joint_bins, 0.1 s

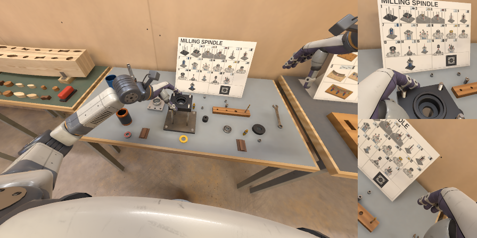R joints 67 57 -31 101 68 -96 19, 570 -347 293, 0 0 -100, 99 17 0, 96, tips 15 -12 123, 21 106 124, 4 106 125, -13 107 122, -28 104 102. L joints 40 44 -41 122 51 -61 71, 528 72 153, 1 -67 -74, -100 1 -2, 80, tips 14 -2 125, 23 -97 127, 6 -96 125, -10 -42 56, -22 -42 51. Torso joints 605. Camera 125 10 549, 61 8 -79, 13 -99 0

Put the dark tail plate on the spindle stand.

128 127 128 127 128 128 128 255 128 128 128 128 128 128 128 128 128 128 128 128 128 128 128 123 129 124 125 124 136 127 172 128 128 128 128 128 128 128 128 128 128 128 128 128 128 128 128
